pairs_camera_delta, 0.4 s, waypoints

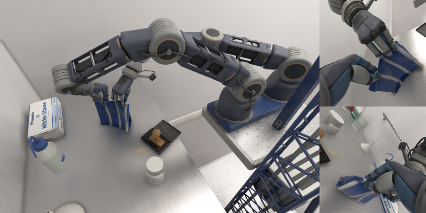R -157 -10 733, -20 79 59, -49 44 -75, 0, tips 13 26 105, 21 38 104, 4 41 106, -11 38 102. L -230 -20 746, 3 70 72, -38 67 -64, 0, tips 14 -31 104, 18 -44 106, 3 -42 105, -11 -38 102. Camera 646, -2 -70 -71

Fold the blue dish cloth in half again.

R: position x=+5 y=+1 z=+8 grip=-1 thumb thumb_x=+1 thumb_y=+16 thumb_z=-5 index index_x=-4 index_y=-7 index_z=-3 middle middle_x=+0 middle_y=-6 middle_z=-3 ring ring_x=+0 ring_y=-2 ring_z=-1 | L: position x=+5 y=-2 z=+2 thumb thumb_x=+0 thumb_y=-14 thumb_z=-5 index index_x=-1 index_y=+10 index_z=-4 middle middle_x=+0 middle_y=+4 middle_z=-2 ring ring_x=+0 ring_y=+0 ring_z=+0
